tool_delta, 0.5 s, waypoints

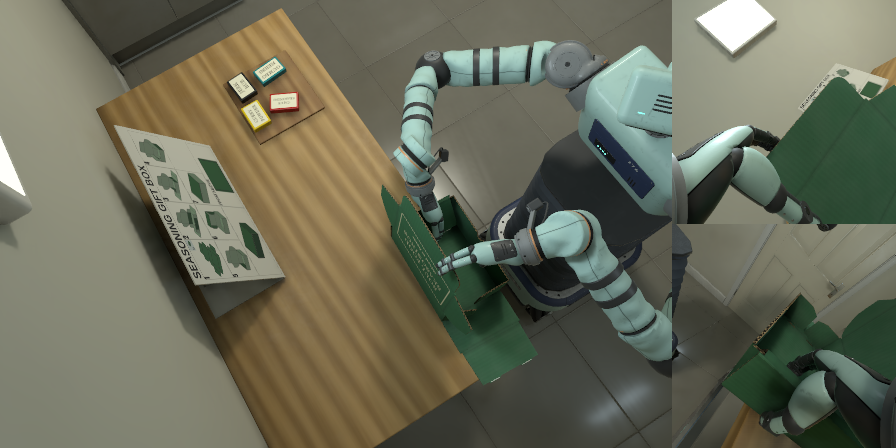R 114 1281 451, -3 100 1, 35 2 -94, 58, tips 13 13 104, 18 84 105, 4 85 105. L 149 1037 274, -48 87 -10, 85 49 19, 81, tips 12 11 103, 18 -89 104, 3 -89 105. Base. Camera 2190, -8 94 33, 100 9 0

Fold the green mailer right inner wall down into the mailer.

R500500503501500500442t504543483i499461495m500477497 L500500500t500500501i500500500m500500500 B500500500
